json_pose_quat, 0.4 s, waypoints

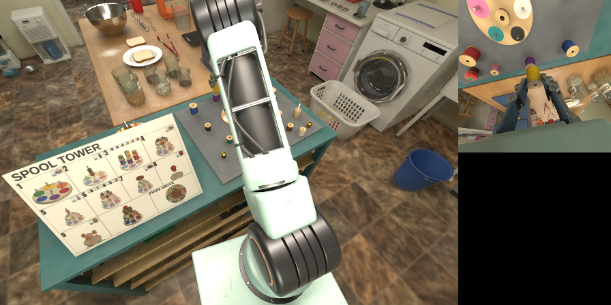R 746 -71 138, 48 12 -87, -25 97 0, 34. Base. Head -18 54. Camera -10 113 696, 56 -18 -81, -30 -95 0
{"arm": {"position": [0.746, -0.071, 0.138], "rotation": [0.257, -0.121, 0.958, 0.030], "gripper": 0.034}, "base": [0.000, 0.000, 0.000], "head": [-0.306, 0.949]}

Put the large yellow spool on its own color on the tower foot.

{"arm": {"position": [0.722, 0.078, 0.144], "rotation": [0.247, -0.264, 0.929, 0.075], "gripper": 0.027}}
